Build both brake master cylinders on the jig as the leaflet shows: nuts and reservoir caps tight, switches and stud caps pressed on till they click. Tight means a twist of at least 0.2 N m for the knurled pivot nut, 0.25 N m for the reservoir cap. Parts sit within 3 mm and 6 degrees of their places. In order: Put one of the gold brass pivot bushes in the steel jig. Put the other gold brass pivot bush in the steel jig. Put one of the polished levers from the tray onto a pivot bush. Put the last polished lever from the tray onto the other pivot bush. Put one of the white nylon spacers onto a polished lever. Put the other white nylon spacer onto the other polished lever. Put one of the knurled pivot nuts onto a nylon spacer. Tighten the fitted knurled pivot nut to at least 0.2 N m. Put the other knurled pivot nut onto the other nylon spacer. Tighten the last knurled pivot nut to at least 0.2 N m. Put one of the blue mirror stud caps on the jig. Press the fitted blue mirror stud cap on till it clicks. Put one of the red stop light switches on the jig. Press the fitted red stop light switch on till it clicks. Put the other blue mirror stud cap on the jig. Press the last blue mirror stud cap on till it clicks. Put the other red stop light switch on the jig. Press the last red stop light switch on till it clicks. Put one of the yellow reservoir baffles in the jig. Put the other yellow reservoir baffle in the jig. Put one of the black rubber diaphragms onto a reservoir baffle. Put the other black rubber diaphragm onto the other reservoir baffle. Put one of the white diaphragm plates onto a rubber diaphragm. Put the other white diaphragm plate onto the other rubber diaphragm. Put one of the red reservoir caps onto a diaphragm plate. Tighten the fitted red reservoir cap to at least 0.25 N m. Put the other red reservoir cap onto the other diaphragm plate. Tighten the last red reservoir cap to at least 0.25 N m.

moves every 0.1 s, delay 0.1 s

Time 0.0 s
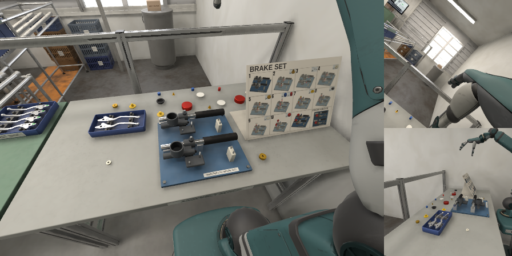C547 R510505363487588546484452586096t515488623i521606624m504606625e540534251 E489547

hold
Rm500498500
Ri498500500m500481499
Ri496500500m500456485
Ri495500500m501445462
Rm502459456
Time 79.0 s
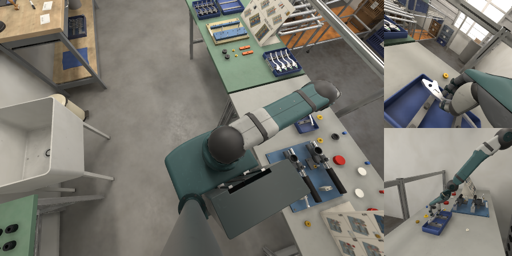C568 R684712370497599512595499532009t515535624i523560625m507558625e601602321 E475568

R499477502492488498500
R499484501492489498500
R499489501494492498500
R499494500497495498500
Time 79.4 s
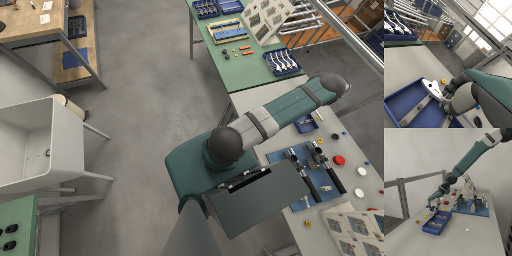C568 R684705370499600501589501545009t515535624i523560625m507558625e600596321 E475568

hold
R500500500500500500500
hold
R500500500
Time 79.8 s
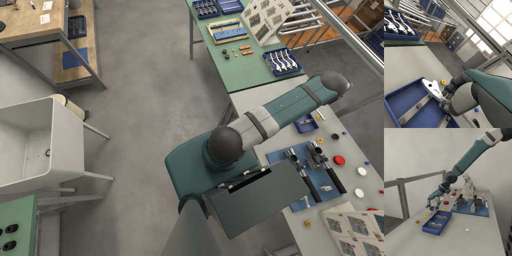C568 R684704370500600500588500547009t515535624i523560625m507558625e600596321 E475568

B495500499
B485500499
B474500498
B464500497
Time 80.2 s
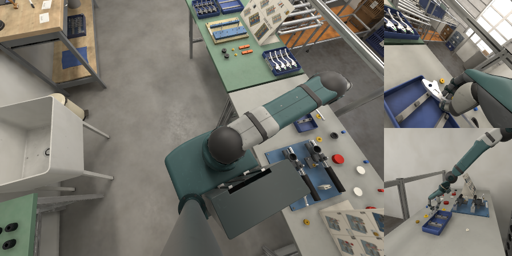C568 R684704369500600500588500547009t515535624i523560625m507558625e599596322 E475568

B455500495
B447500495
B441500494
B436501494
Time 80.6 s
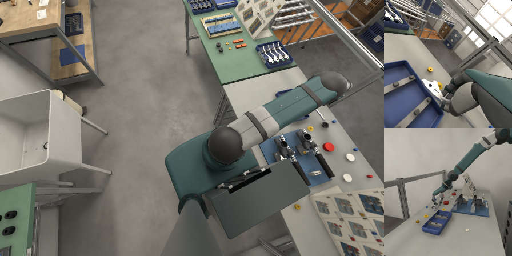C568 R684704369500600500588500547009t515535624i523560625m507558625e600596320 E475568

B432501493
B430500495
Rt500509497 B431500496
B433500494
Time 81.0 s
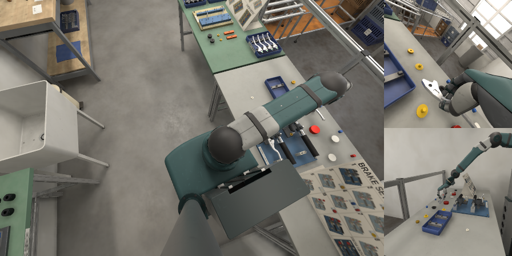C568 R684704370500600500588500547009t515535624i523560625m507558625e598596324 E475568

B436501494
B441500495
B448500497
B456500497
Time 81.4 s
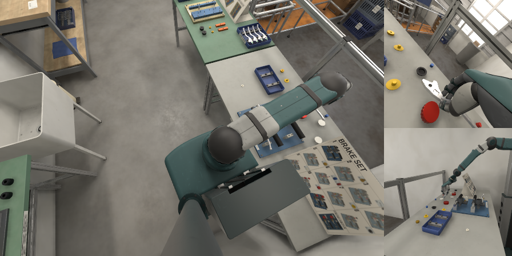C568 R684704370500600500588500547009t515535624i523560625m507558625e599596324 E475568

B466500496
B476500498
B486500499
hold
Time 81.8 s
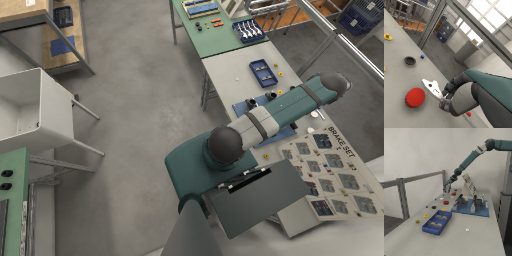C568 R684704370500600500588500547009t515535624i523560625m507558625e600596321 E475568

hold
hold
hold
hold
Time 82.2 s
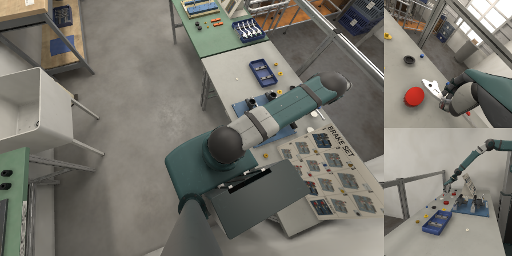C568 R684704370500600500588500547009t515535624i523560625m507558625e600596321 E475568

hold
hold
R489497497501501500500
R478494494502501500500
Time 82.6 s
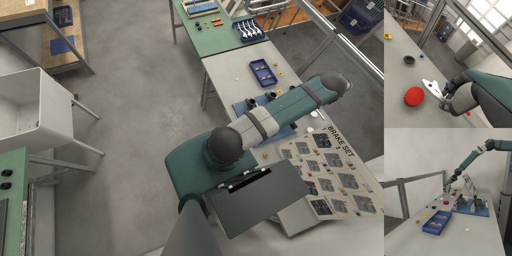C568 R681704369500600501589500546009t515535624i523560625m507558625e599594321 E475568

R465488491503501499500
R457485488503502499500
R454485486503502500500
R453486486502501501500
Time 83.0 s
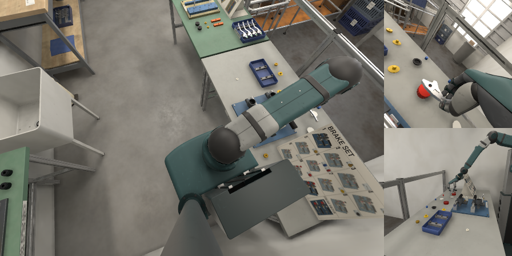C568 R663698364501600506590496544009t515535624i523560625m507558625e594577320 E475568

R453488488502501502500
R453491490502501503500
R453497491
R454503491502500503500
